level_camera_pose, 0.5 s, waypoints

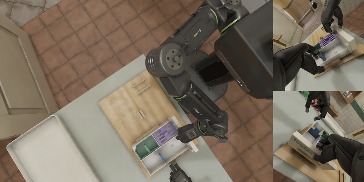R 210 848 -107, 0 100 2, -82 2 -57, 13, tips 13 25 104, 20 51 105, 5 51 105, -8 35 47, -18 35 43. L 176 825 -256, -1 100 0, 67 1 -74, 31, tips 13 -17 104, 20 -61 106, 5 -61 105, -8 -34 55, -18 -33 50. Base. Camera 963, 0 100 9, 100 0 0
R552712223500600502418502443013t500500500i500500500m500500500r500500500l500500500 L544706186499600500567501426031t500500500i500500500m500500500r500500500l500500500 B500500500

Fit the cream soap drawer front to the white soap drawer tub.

R553717223500600502418502443001t501515495i499493497m501493496r499501500 Li500501500
